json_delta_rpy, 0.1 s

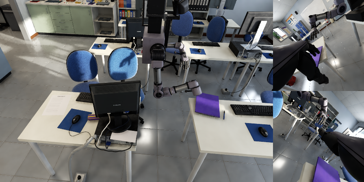R 399 -108 926, 4 39 -92, 10 92 39, 28, tips 55 104 75, 30 140 101, 5 154 102, -20 145 97, -44 120 88. L 354 243 976, 5 -25 -97, -20 94 -26, 83, tips 15 2 125, 25 -96 126, 5 -96 125, -15 -96 122, -38 -94 107. Base. Camera -28 -1435 1979, -6 77 -64, 100 9 2

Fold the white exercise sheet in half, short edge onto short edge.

{"left": {"grip": 0.86}, "base": {"forward": -12.4, "left": 0.0, "turn_left": 0.0}}
